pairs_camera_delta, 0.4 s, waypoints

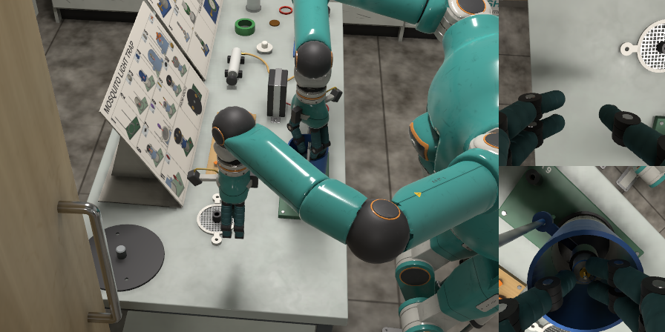R 122 -35 1493, 0 72 69, 64 53 -55, 8, tips 0 -14 146, 12 11 147, -12 12 147. L -27 105 1314, -1 72 69, 8 -69 72, 29, tips 0 24 146, 12 -22 147, -12 -22 147. Base. Camera 1140, 1 -72 -69

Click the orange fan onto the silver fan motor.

R: position x=-41 y=-43 z=-14 rotation rx=+0.1 ry=+5.0 rz=+5.4 grip=+4 thumb thumb_x=+0 thumb_y=-2 thumb_z=+0 index index_x=+0 index_y=+4 index_z=+0 middle middle_x=+0 middle_y=+3 middle_z=+0 | L: position x=+0 y=+0 z=+0 grip=-1 thumb thumb_x=+0 thumb_y=+0 thumb_z=+0 index index_x=+0 index_y=+0 index_z=+0 middle middle_x=+0 middle_y=+0 middle_z=+0 | base forward=+0 left=+0 turn_left=+0.0
